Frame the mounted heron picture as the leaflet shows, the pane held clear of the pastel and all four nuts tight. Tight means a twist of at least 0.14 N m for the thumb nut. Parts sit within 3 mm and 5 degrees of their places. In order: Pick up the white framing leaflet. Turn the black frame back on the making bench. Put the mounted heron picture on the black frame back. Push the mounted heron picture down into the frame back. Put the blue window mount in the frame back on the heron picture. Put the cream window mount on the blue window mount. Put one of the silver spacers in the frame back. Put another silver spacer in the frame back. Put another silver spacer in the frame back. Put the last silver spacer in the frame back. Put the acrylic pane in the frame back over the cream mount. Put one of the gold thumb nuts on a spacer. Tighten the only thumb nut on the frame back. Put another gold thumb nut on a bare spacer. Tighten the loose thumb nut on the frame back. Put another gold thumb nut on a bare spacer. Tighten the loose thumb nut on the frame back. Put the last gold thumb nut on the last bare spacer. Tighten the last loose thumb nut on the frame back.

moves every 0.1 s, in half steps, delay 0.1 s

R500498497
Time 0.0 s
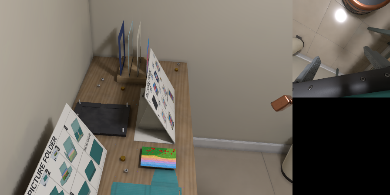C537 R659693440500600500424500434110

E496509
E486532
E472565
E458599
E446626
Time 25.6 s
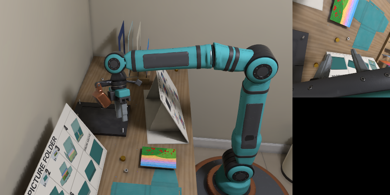C537 R484702479510592462543462418049

R437566582543552501500
R442574582542552501500
R447582576541548502500
R458586562534540503500
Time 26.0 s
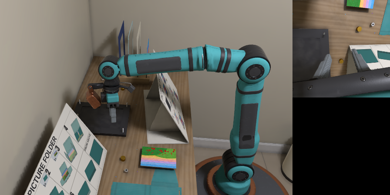C537 R474714492503598483516482403052

R468588547526530502500
R481576529516518503500
R492564514510510502500
R498540504
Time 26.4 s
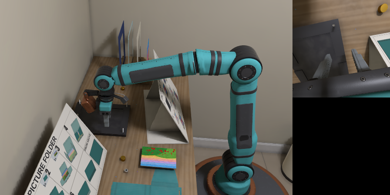C537 R467728501500600498497498400052

R500520502
hold
hold
hold
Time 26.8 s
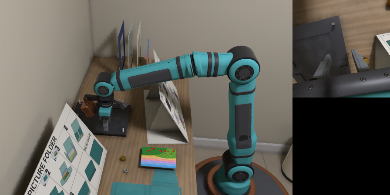C537 R467734501500600500495500400052

hold
R502518502
R502538506
R502552506
R502550506
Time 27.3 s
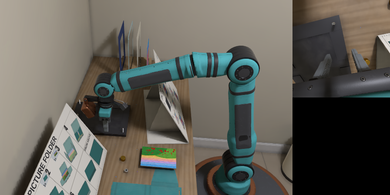C537 R467736502500600500495500400052

R502534502
hold
R502504500
R502500500500500500472
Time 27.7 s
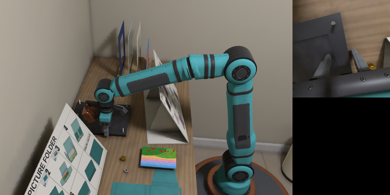C537 R467743502500600500495500400052

hold
hold
hold
hold
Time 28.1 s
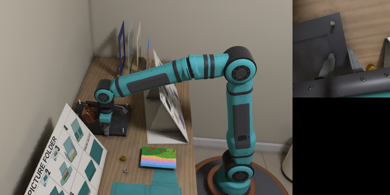C537 R467744502500600500495500400035

hold
R500498502500508500500
R498498506500516500500
R495498510500526500500
R493498513500534502500
R493496515500538502500
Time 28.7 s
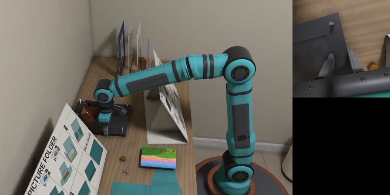C537 R466744503500600500488500401036

R492496517500540502500
R493496518500540500500
R492496520500540500500
R493496521500540500500
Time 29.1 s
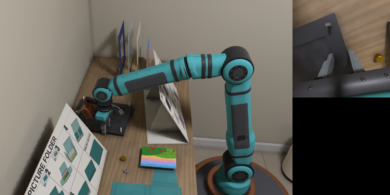C537 R464744505500600500470500405037

R495496521500538500500
R496496521501536502500
R497496517501530502500
R499496512
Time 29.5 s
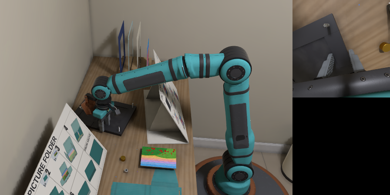C537 R463744509500600500453500412039

R501496506500514500500
R502496503500508500500
hold
hold
